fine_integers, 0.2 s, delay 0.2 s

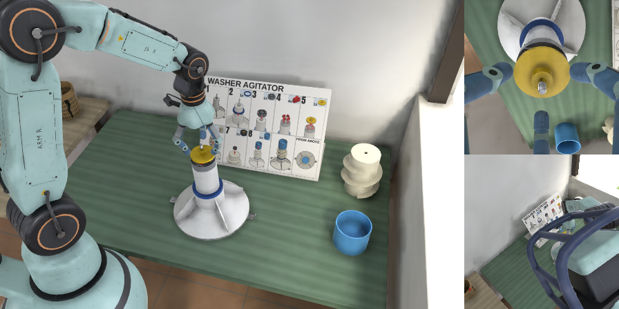R 341 -183 275, 0 0 -100, 70 -71 0, 64, tips 0 -40 147, 34 20 146, -35 20 147. Base. Camera -355 -545 976, 67 27 -69, 31 -95 -7
34150,-18258,27496,29050,11924,29,6383,0,-4019,14655,3416,1963,14631,-3485,1997,14656,0,0,0

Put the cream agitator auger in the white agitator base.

34130,-18223,29512,29053,11920,18,6373,0,-3977,14642,3450,2004,14610,-3433,1978,14651,-3,3,-1
